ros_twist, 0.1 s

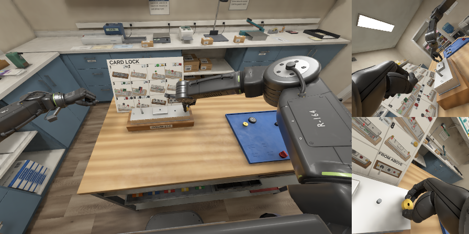R 604 -101 92, 0 1 -100, 89 -45 -1, 20, tips 10 22 104, 20 54 105, 6 56 104, -9 36 47, -18 36 43. L 598 321 170, 29 -62 -73, -24 69 -68, 0, tips 29 -54 85, 17 -35 54, 4 -34 54, -8 -32 49, -19 -32 46. Base. Head -5 48. Camera 133 -3 553, 66 -6 -75, -9 -100 0

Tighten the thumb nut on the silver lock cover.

right_twist: {linear: {x: 0.000, y: 0.000, z: 0.000}, angular: {x: 0.00, y: 0.00, z: 0.00}}
right_gripper: {position: 0.022}
right_thumb: {thumb_x: -0.001, thumb_y: -0.018, thumb_z: 0.003}
right_index: {index_x: 0.004, index_y: 0.019, index_z: 0.002}
right_middle: {middle_x: 0.001, middle_y: 0.013, middle_z: 0.001}
right_ring: {ring_x: 0.000, ring_y: 0.000, ring_z: 0.000}
right_little: {little_x: 0.000, little_y: 0.000, little_z: 0.000}
left_twist: {linear: {x: 0.000, y: -0.004, z: 0.002}, angular: {x: 0.00, y: 0.00, z: 0.00}}
left_gripper: {position: 0.000}
left_thumb: {thumb_x: 0.000, thumb_y: 0.000, thumb_z: 0.000}
left_index: {index_x: 0.000, index_y: 0.000, index_z: 0.000}
left_middle: {middle_x: 0.000, middle_y: 0.000, middle_z: 0.000}
left_ring: {ring_x: 0.000, ring_y: 0.000, ring_z: 0.000}
left_little: {little_x: 0.000, little_y: 0.000, little_z: 0.000}
cmd_vel: {linear: {x: 0.000, y: 0.000}, angular: {z: 0.00}}
head: {pan: 0.00, tilt: 0.00}
